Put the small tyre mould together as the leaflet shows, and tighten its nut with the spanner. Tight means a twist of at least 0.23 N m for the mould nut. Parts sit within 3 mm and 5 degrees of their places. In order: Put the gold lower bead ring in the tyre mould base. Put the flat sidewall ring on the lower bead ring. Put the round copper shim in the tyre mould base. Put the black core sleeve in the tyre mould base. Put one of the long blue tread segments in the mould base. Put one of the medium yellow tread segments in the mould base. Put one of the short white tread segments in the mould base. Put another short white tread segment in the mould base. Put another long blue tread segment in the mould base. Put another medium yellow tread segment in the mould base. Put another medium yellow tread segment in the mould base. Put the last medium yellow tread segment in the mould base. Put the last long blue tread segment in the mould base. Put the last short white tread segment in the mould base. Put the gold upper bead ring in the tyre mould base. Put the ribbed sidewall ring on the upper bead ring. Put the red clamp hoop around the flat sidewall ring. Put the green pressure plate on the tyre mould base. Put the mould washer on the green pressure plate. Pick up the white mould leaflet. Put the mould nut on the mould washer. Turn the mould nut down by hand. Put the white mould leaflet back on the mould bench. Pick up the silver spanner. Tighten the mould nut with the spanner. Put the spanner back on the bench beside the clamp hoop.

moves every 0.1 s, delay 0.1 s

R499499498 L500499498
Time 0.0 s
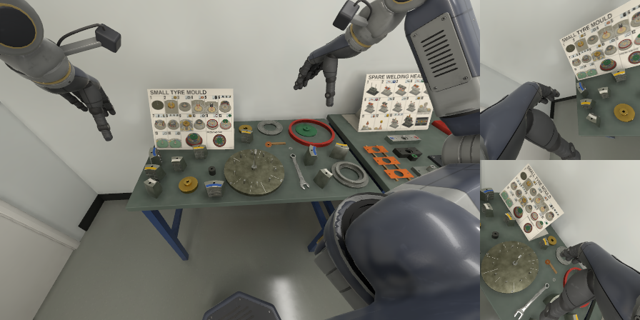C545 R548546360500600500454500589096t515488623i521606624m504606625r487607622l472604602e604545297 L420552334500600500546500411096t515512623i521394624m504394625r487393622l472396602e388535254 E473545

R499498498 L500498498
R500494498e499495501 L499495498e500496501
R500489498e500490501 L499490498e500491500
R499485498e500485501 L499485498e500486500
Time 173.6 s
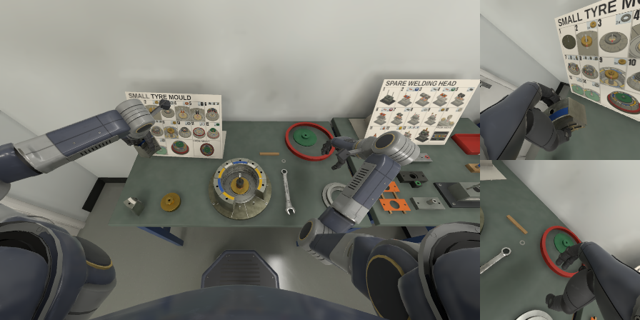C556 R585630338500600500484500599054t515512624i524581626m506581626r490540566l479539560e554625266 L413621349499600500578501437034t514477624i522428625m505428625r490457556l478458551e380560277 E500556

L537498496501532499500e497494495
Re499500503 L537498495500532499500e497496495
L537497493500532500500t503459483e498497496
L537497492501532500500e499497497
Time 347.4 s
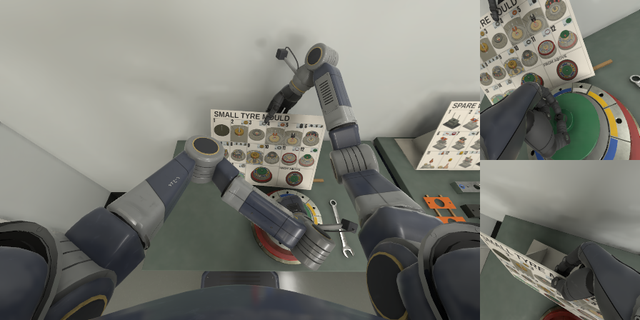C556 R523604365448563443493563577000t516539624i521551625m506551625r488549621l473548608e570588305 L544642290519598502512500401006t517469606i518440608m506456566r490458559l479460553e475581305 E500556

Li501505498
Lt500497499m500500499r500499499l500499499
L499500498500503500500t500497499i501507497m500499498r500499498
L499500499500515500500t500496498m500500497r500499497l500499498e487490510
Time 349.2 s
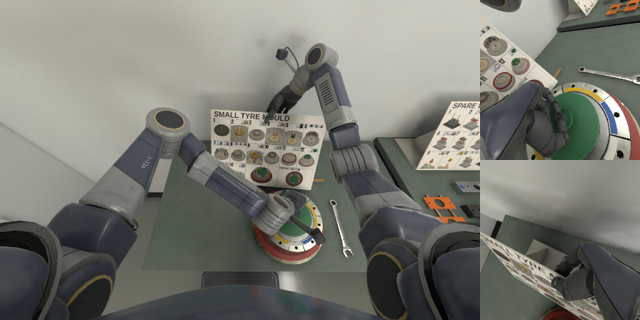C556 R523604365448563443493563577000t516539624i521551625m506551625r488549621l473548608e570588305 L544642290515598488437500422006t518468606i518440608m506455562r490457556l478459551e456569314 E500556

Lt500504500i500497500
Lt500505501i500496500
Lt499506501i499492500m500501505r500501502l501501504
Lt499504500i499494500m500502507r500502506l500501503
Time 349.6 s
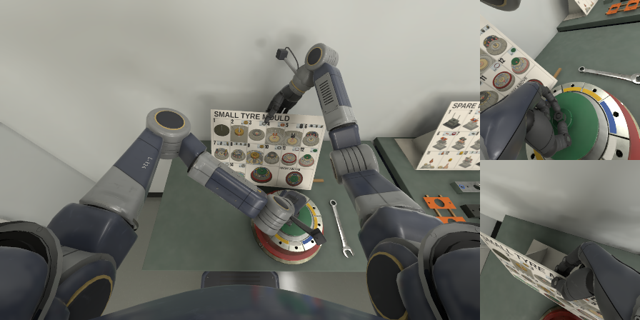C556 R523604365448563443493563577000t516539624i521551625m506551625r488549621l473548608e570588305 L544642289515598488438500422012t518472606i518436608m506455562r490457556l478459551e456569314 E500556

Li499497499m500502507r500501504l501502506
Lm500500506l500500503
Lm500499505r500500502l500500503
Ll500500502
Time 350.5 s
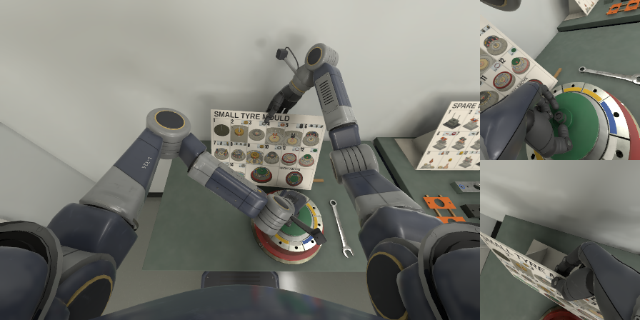C556 R523604365448563443493563577000t516539624i521551625m506551625r488549621l473548608e570588305 L544642289515598488438500422018t517476606i517430607m506456574r490459564l479460559e456569314 E500556

L501482501513499498500r500501501e512492499
L502483501521498497500e523495496
L502486501522498497500
L502488502519498497500
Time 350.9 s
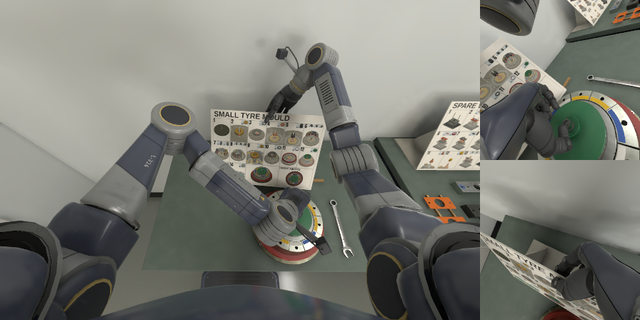C556 R523604365448563443493563577000t516539624i521551625m506551625r488549621l473548608e570588305 L545634291518598507439517422018t517476606i517430607m506456574r490460566l479460559e462565314 E500556

L501493500511499498500
hold
L499500500501500500500
Rm498489493
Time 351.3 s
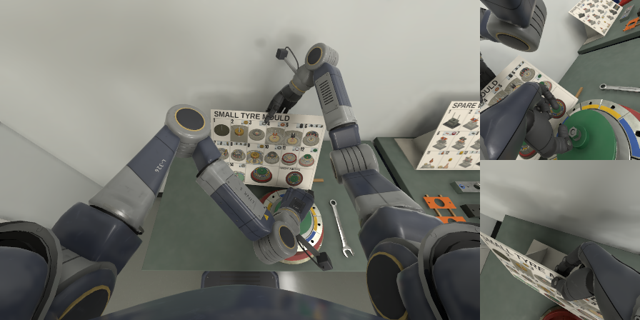C556 R523604365448563443493563577000t516539624i521551625m506551625r488549621l473548608e570588305 L546631293520595525441532426018t517476606i517430607m506456574r490460566l479460559e468565312 E500556

L499499498i500500501
Rm500493496 L499499498t513493503i499492505m500500505r500500502
Rm502498500 Lt536475500i500472510m498490532r499500517l500501506
Lt546457489i502447501m497446551r496473548l497494529
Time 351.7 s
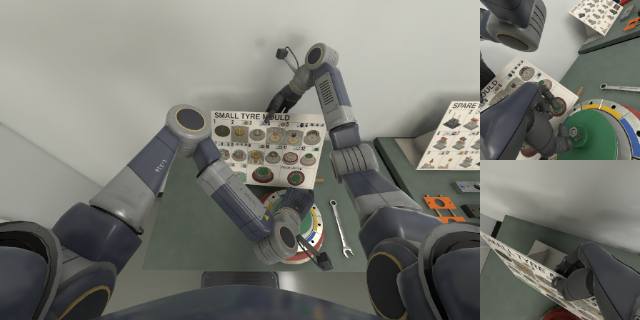C556 R523604365448563443493563577000t516539624i521552625m502550624r488549621l473548608e570588305 L546631293520595525441532426018t521474607i517428609m506456576r490460566l479460559e468565312 E500556

Rt504541474m502495498 Lt534445474i508442486m498403527r493422545l487459544
Rm501493497 Lt505445467i508459481m500405491r494403513l477426523
Lt490462475i507485490r496427482l483429496
Rm501492496 Lt490482487i504495495m501489492r500478488l496460483
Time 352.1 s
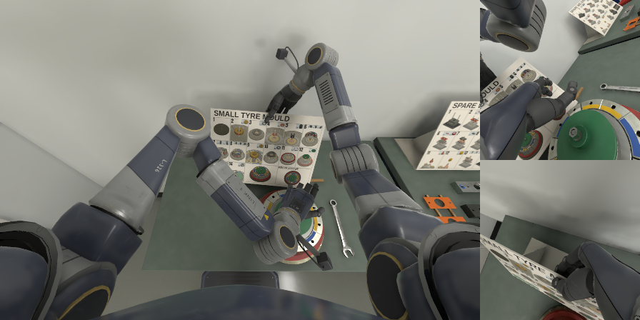C556 R523604365448563443493563577000t515540624i521552625m504552625r488550621l473549608e570588305 L546631293520595525441532426037t570415586i523362603m503364617r484387619l463421606e468565312 E500556

Lt496497499i499509509m500506505r500498498
Lt498514510i492537524m499547521r501520511l502504503
Lt489529515i490569527m500589501r504568510l506538515
Lt477541509i495577513m502590463r506591475l515572498
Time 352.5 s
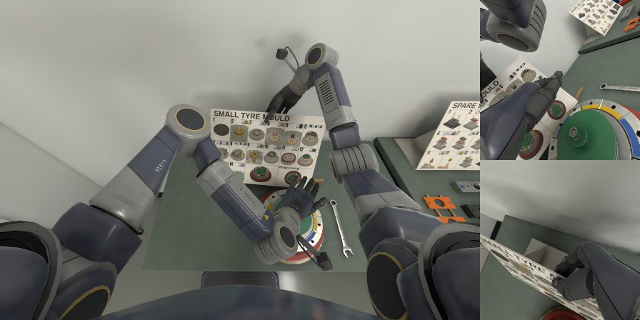C556 R523604365448563443493563577000t515540624i521552625m504552625r488550621l473549608e570588305 L546631293520595525441532426008t557406582i520384619m503383624r484377613l460386593e468565312 E500556

Lt469542496m503552454r506568451l516567468
Lt477529494i501522497r503526459l504537458
Lt486517497i500506499l505509475
Lt494506499i499500500m500501494r500500494l503500494
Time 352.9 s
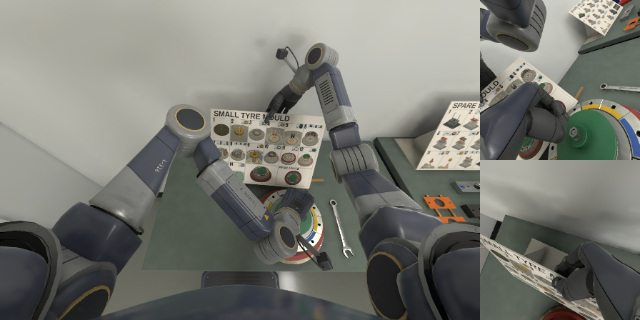C556 R523604365448563443493563577000t515540624i521552625m504552625r488550621l473549608e570588305 L546631293520595525441532426000t527449583i517447626m506456581r490460573l475461569e468565312 E500556

L499501499t497503498i500505499r500499495l501500497
L499507499m500500496l501499497
L499514499e501505499
L499516499i500501500
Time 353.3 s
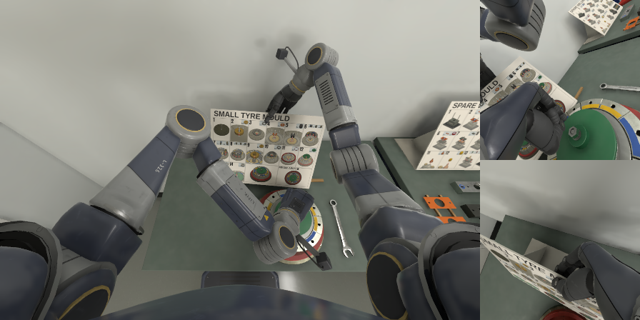C556 R523604365448563443493563577000t515540624i521552625m504552625r488550621l473549608e570588305 L546633293520595525441532426000t521456581i517451625m506457575r490460566l477461561e468566312 E500556

L498514497
L496508488
L495502480
L496500479e509506495
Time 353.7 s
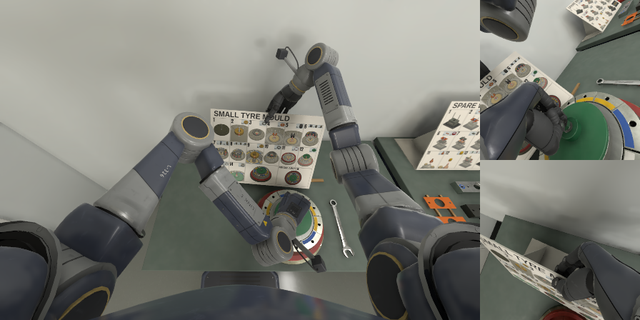C556 R523604365448563443493564577000t515540624i521552625m504552625r488550621l473549608e570588305 L545638291520594526441533426000t521456581i517449625m506456574r490460566l478461560e469570310 E500556

L496500482i501509498e507502497
L492500489i502511497e501501499
L491499497i501509497e496498502
L492499505i500502499
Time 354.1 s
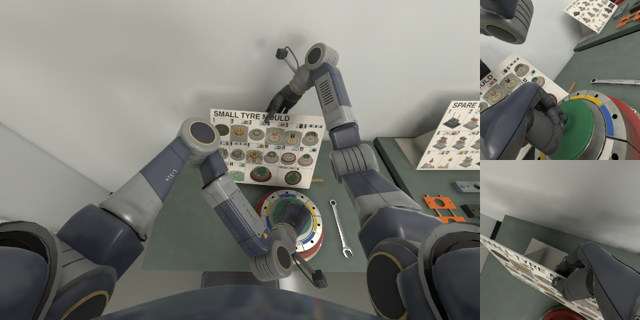C556 R523604365448563443493563577000t515540624i521552625m504552625r488550621l473549608e569588305 L544639285520595526441532426000t521456581i517452625m506456574r490460566l478461560e472572309 E500556

L494500510i500499500
L496500513
L497499515i499495502
L498499515i498492504
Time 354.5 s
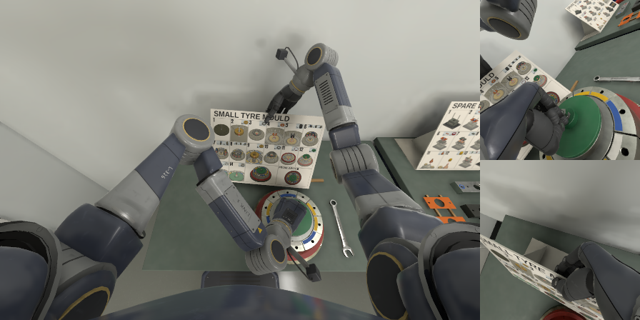C556 R523604365448563443493563577000t515540624i521552625m504552625r488550621l473549608e570588305 L542639288520595525441532426000t521456581i519460621m506456574r490460566l478461560e468571311 E500556

L501499513i498488505
L505499507e500495501
L506500500i499495502
L506499493i499497501
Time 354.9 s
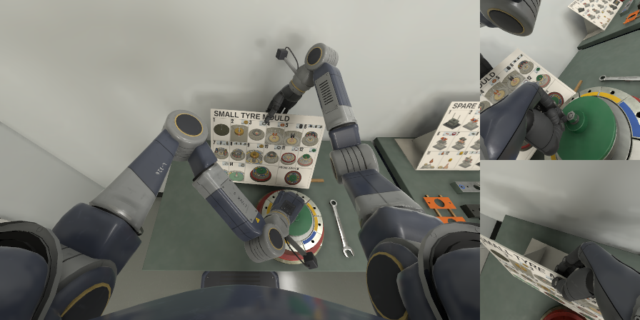C556 R523604365448563443493564577000t515540624i521552625m504552625r488550621l473549608e570588305 L542639293520595525441532426000t521456581i517453624m506456574r490460566l478461560e466569312 E500556

L505499487i500499500
L503499484i500502499
L502499482i500502499
L500500482i501507498e510502496
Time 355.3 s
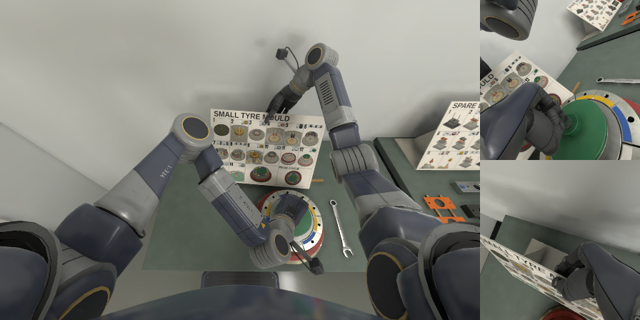C556 R523604365448563443493563577000t515540624i521552625m504552625r488550621l473549608e570588305 L544639290520594526442533426000t521456581i516444627m506456574r490460566l478461560e469571310 E500556

L497499484i502511497e507501497
L494499490i502513497
L491500497i502512497
L491500505i501506498
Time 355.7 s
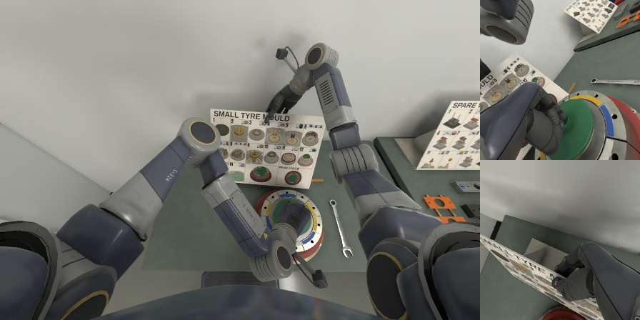C556 R523604365448563443493563577000t515540624i521552625m504552625r488550621l473549608e569588305 L544638285520595525441532426000t521456581i517450625m506456574r490460566l478461560e472572309 E500556

L493500510i500502499
L496499513i499498501
L497499515
L499499515i498490504e491492504
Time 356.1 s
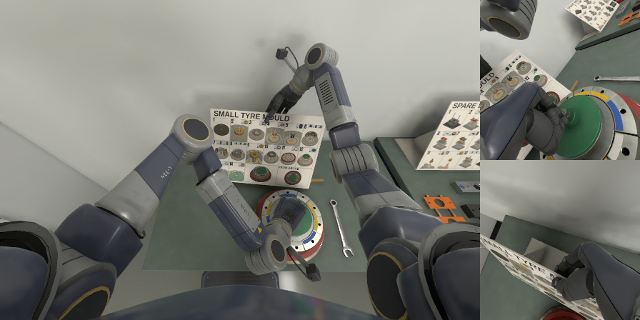C556 R523604365448563443493563577000t515540624i521552625m504552625r488550621l473549608e570588305 L542639288520595525441532426000t521456581i519460621m506456574r490460566l478461560e468571311 E500556

L502499513i498489505
L505499507i498489504
L506499499i499494502
L506499492i500499500
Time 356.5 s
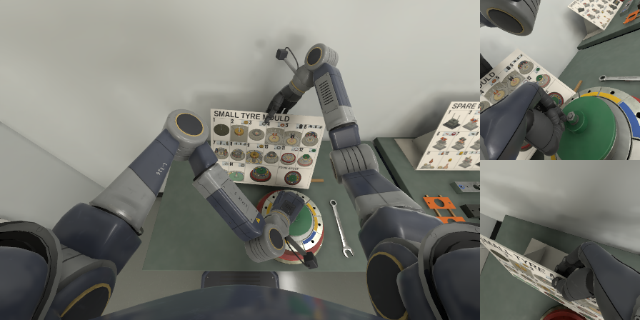C556 R523605365448563443493564577000t515540624i521552625m504552625r488550621l473549608e570588305 L542639293520595525441532426000t521456581i517452624m506456574r490460566l478461560e466569312 E500556

L504499487
L503499485
L502500482e512504495
L500500482
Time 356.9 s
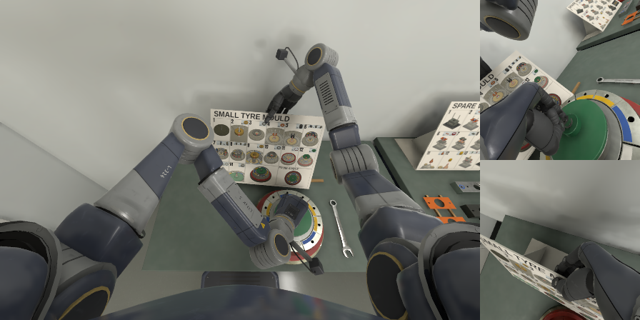C556 R523604365448563443493564577000t515540624i521552625m504552625r488550621l473549608e570588305 L545639289520594526442533426000t521456581i516443627m506456574r490460566l478461560e471571310 E500556

L498499484
L494499489i502513497
L491500497i501511497
Ri497475486r501493497 L491500505i501506498
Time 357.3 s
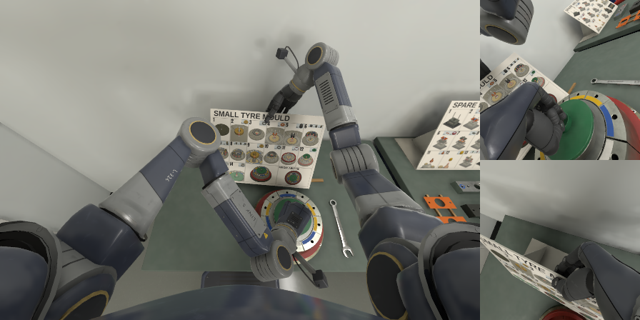C556 R523604365447563443493563577000t515540624i521552625m504552625r488550621l473549608e569588305 L544638285520595525441532426000t521456581i517449625m506456574r490460566l478461560e472572309 E500556

L493500510i500501500
L496499514i500498501e489492505
L497499515i499494502e489491505
L499499515i498492503e490494504
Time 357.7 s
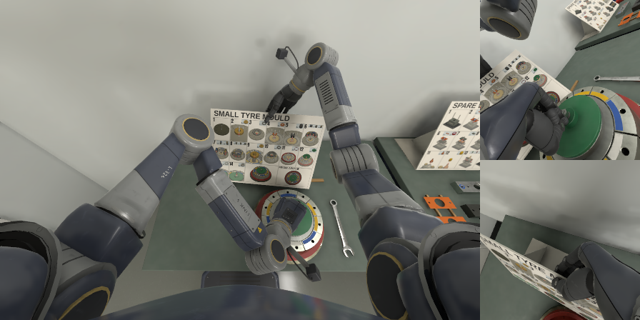C556 R523604365448563443493563577000t515540624i521552625m504552625r488550621l473549608e570588305 L541639289520595525441532426000t521457581i519461621m506456574r490460566l478461560e467569312 E500556

L502499513i498492503e493495503
L503499507i499495502
Li499495502
Li499497501
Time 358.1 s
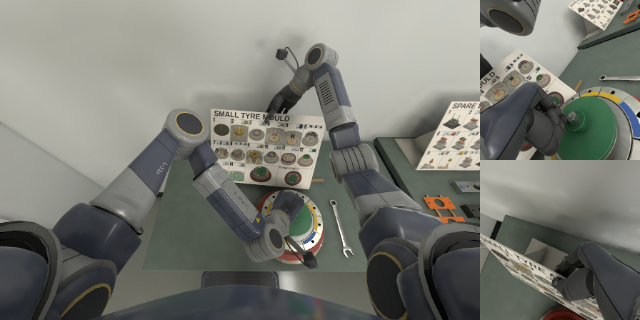C556 R523604365448563443493564577000t515540624i521552625m504552625r488550621l473549608e570588305 L542639294520595525441532426000t521457581i518454624m506456574r490460566l478461560e466568312 E500556

Li500499500
hold
hold
L501500499i500501500
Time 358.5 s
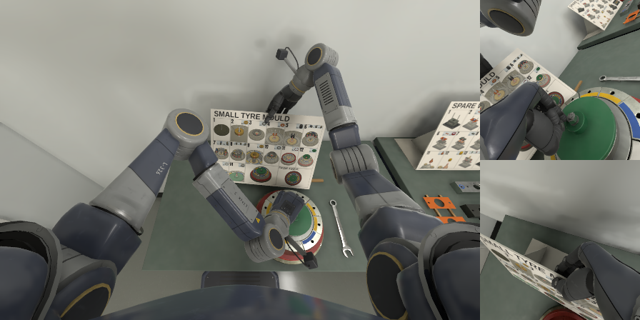C556 R523604365448563443493563577000t515540624i521552625m504552625r488550621l473549608e570588305 L542639294520595525441532426000t521456581i517452624m506456574r490460566l478461560e466568312 E500556

L504500498i500502500
L505499493i500501500
L505499488i500499500
L504499484
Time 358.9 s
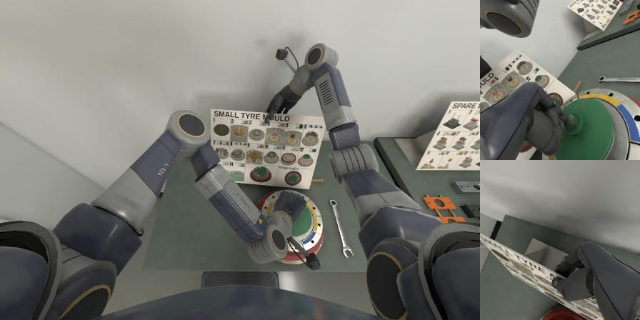C556 R523604365448563443493564577000t515540624i521552625m504552625r488550621l473549608e570588305 L543639293520595526441532426000t521456581i517452625m506456574r490460566l478461560e467569311 E500556

L503500481
L500500480e510504495
L497500481i501506499e507502497
L492500488i501507498e501501499
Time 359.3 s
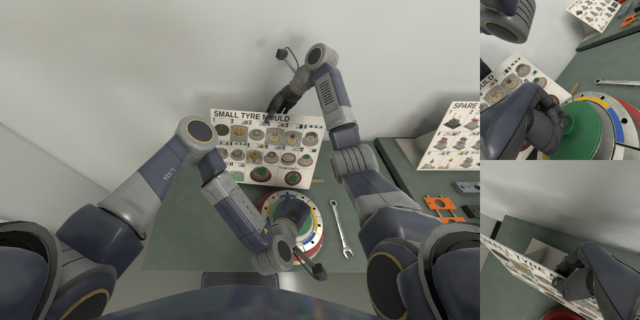C556 R523604365448563443493564577000t515540624i521552625m504552625r488550621l473549608e569588304 L545638286521594526441533426000t521456581i517446626m506456574r490460566l478461560e472571308 E500556

L491500498i501507498
L492500506i500502499
L494500510
L496500513i500501500
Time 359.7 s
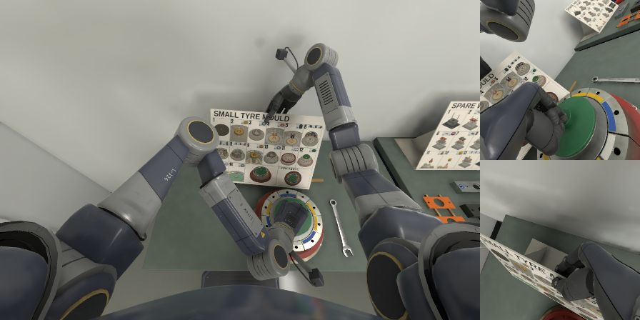C556 R523604365448563443493563577000t515540624i521552625m504552625r488550621l473549608e570588305 L543639286520595525441533426000t521456581i518454624m506456574r490460566l478461560e471571310 E500556

L497500515i499497501
L498499515i499493503e490492505
L501499513i498492504e495493503
L504499507i498489505
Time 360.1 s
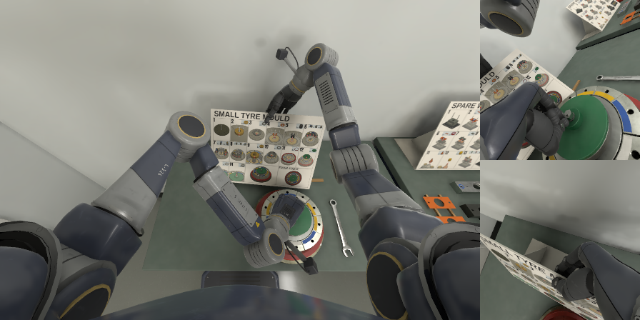C556 R523604365448564443493563577000t515540624i521552625m504552625r488550621l473549608e570588305 L541638293520595525441532426000t521456581i519459621m506456574r490460566l478461560e466568313 E500556

L506500499i499492503
L506500492i499497501
L505499488i499500500
L503499485i500502499
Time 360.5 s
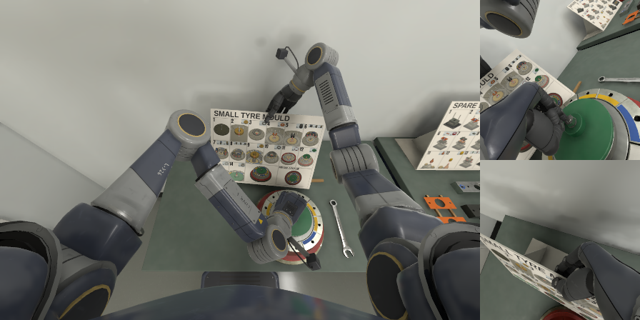C556 R523604365448563443493563577000t515540624i521552625m504552625r488550621l473549608e570588305 L543639292520595525441532426000t521456581i517450625m506456574r490460566l478461560e467569311 E500556

L502499482e511504495
L500499482i502509497e510503495
L497499484i502513496e505503497
L493500489i502516495e501501499
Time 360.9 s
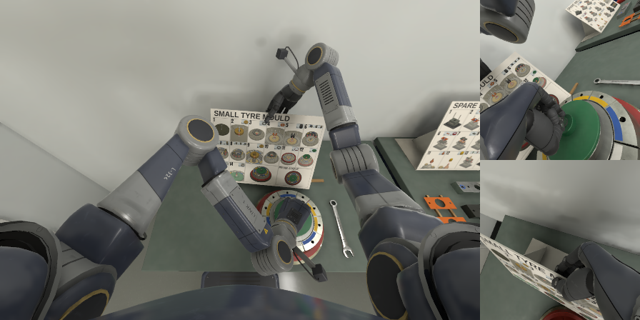C556 R523604365448563443493564577000t515540624i521552625m504552625r488550621l473549608e570588304 L545638287520594526442533426000t521456581i516441627m506456574r490460566l478461560e472571309 E500556

Rt503540475i497474486r501493496 L491500497
L492499506i500501500
L493500510i499497502
L495500513i499496502
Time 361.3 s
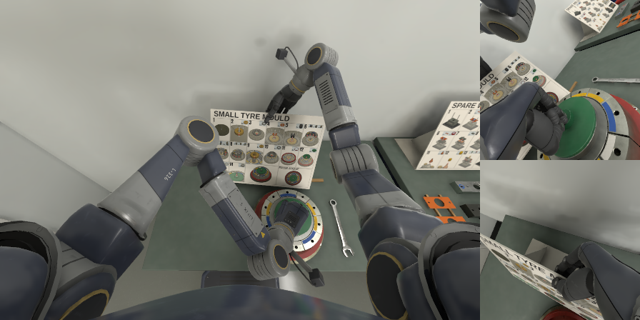C556 R523604365448563443493563577000t515540624i521552625m504551625r488550621l473549608e570588305 L543638286520595525441533426000t521456581i518456623m506456574r490460566l478461560e471571310 E500556

L497500515i499495502
L499499515i499495502
L502500513i498491504
L505500507i498491503e501496500
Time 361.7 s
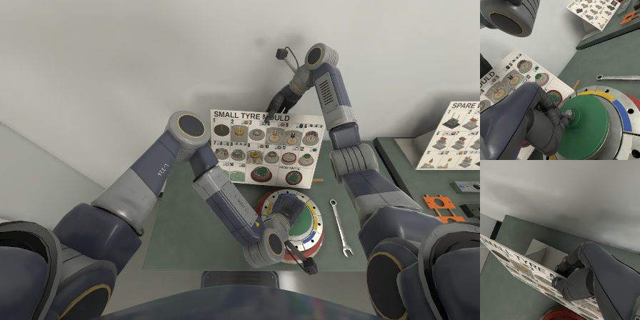C556 R523604365448564443493563577000t515540624i521552626m504551625r488550621l473549608e570588306 L541638292520595525441532426000t521457581i518459622m506456574r490460566l478461560e466569313 E500556

L506499500i499493502
L506499492i500497501
L504499487
L503499484
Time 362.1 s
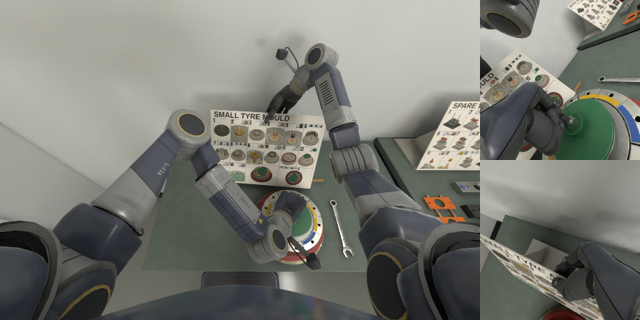C556 R523604365448563443493563577000t515540624i521552626m504551625r488550621l473549608e570588305 L543639292520595526441532426000t521456581i517452625m506456574r490460566l478461560e467569311 E500556

L502500481i500503499
L500500481i500505499e510504495
L497501483i500506499e507502497
L493502490i501508498
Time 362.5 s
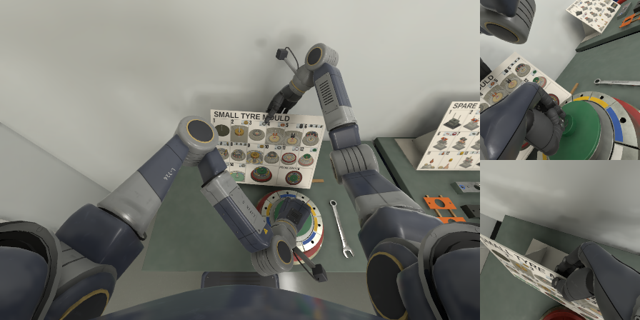C556 R523604365448563443493564577000t515540624i521552626m504551625r488550621l473549608e570588304 L545638287521594526442533426000t521456581i516443627m506456574r490460566l478461560e472571309 E500556

L491501498i501508498
L492500506i501507498
L493499510i500503499
L495499513i500499500
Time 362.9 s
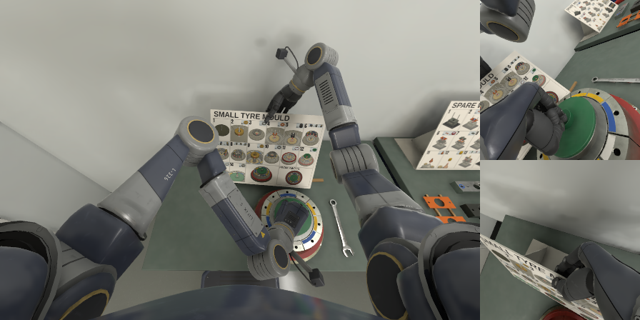C556 R523604365448563443493563577000t515540624i521552626m504551625r488550621l473549608e570588305 L543639286520595525441533426000t521456581i517454624m506456574r490460566l478461560e471571310 E500556

L497500515i500498501e489492505
L499500515
L501499514i499494503
L502500508i498492503
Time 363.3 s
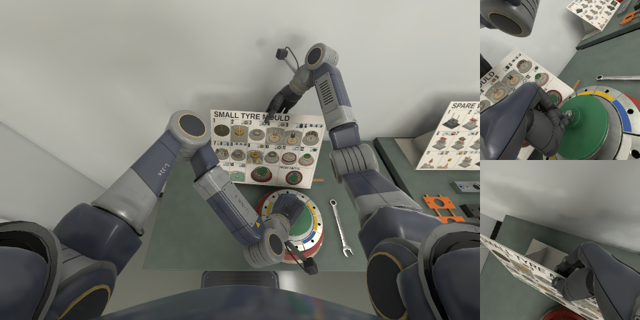C556 R523604365448564443493563577000t515540624i521552626m504551625r488550621l473549608e570588306 L541639292520595525441532426000t521457581i519461621m506456574r490460566l478461560e467569313 E500556

Li498494502
L500499498i499497501
hold
hold
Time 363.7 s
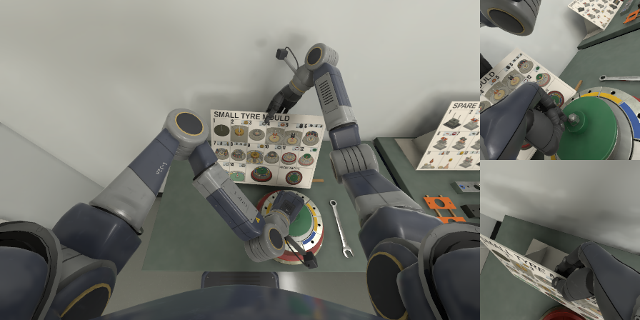C556 R523604365448563443493563577000t515540624i521552626m504551625r488550621l473549608e570588305 L541639294520595525441532426000t521456581i517452625m506456574r490460566l478461560e465568312 E500556

Ri497473485r501494497
L500500499
L503500499
L505500495
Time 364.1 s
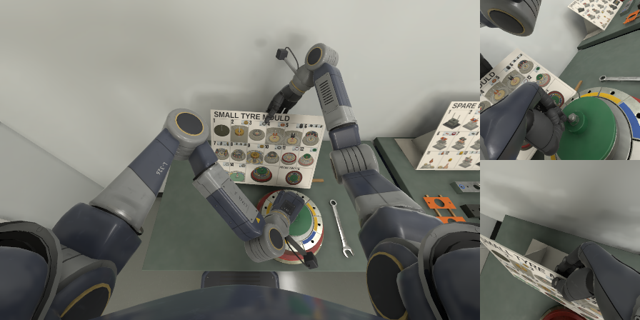C556 R523604365448563443493563577000t515540624i521551625m504551625r488550621l473549608e570588305 L542639294520595525441532426000t521456581i517452625m506456574r490460566l478461560e466568312 E500556

L505499490
L505499493
L507498499
L506498503i501504499e501495501
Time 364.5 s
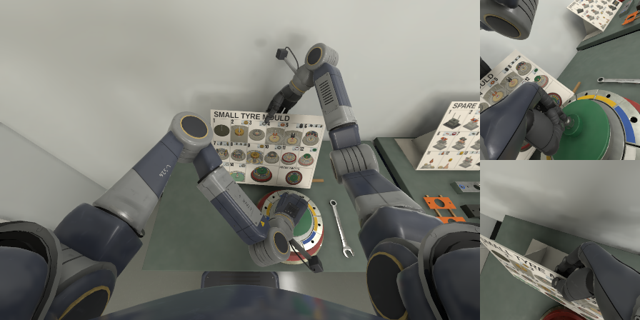C556 R523604365448563443493563577000t515540624i521551625m504551625r488550621l473549608e570588305 L545639292520595526441533426000t521456581i517449625m506456574r490460566l478461560e469569311 E500556

hold
Li500501500
hold
hold
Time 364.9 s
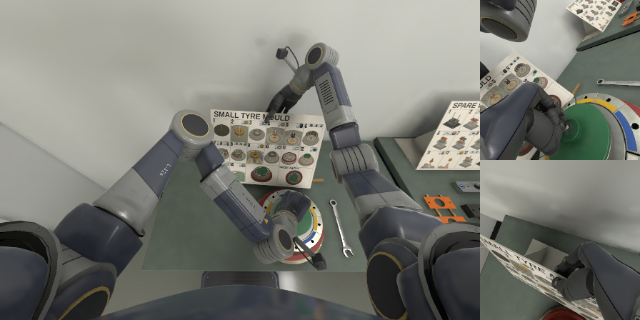C556 R523604365448563443493563577000t515540624i521551625m504551625r488550621l473549608e570588305 L546638293520595525441532426000t521456581i518453624m506456574r490460566l478461560e469568311 E500556

Le494508500
Le485523499
Le479534496
Le477537493
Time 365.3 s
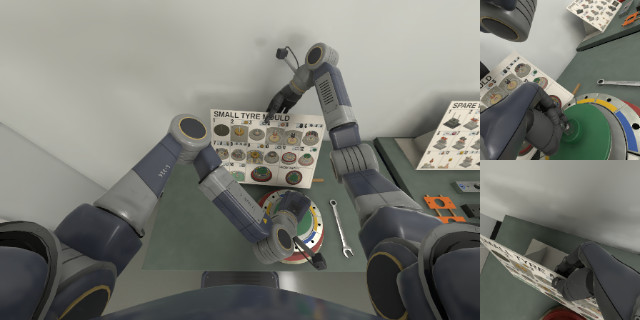C556 R523604365448563443493563577000t515540624i521551625m504551625r488550621l473549608e570588305 L546638293520595525441532426000t521456581i517454624m506456574r490460566l478461560e466573311 E500556

Le478537490
Le480537486
Le481536483
Le482535480
